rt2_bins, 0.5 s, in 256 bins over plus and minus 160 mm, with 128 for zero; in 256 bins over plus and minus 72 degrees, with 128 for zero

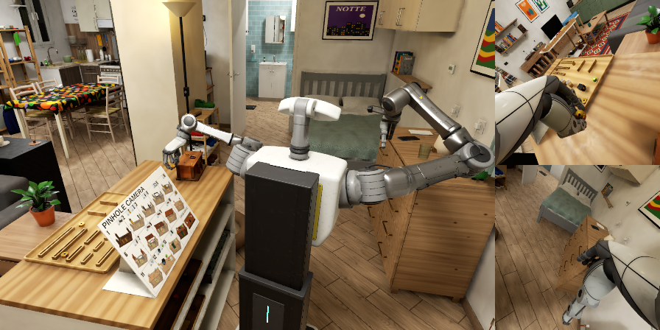R 546 -238 327, 0 0 -100, 100 0 0, 104, tips 9 -10 133, 25 112 135, 7 113 135, -11 113 131. L 208 685 153, 0 0 -100, 95 -31 0, 16, tips 16 -33 134, 26 -64 136, 6 -66 135, -12 -46 60. Base. Camera -877 -261 808, 81 40 -42, 44 -90 0

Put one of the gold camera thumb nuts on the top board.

0 128 128 128 128 128 128 0 128 128 128 128 128 128 128 128 128 128 128 128 214 121 128 128 128 125 253 128 128 128 128 128 128 128 128 128 128 128 128 128 128 128
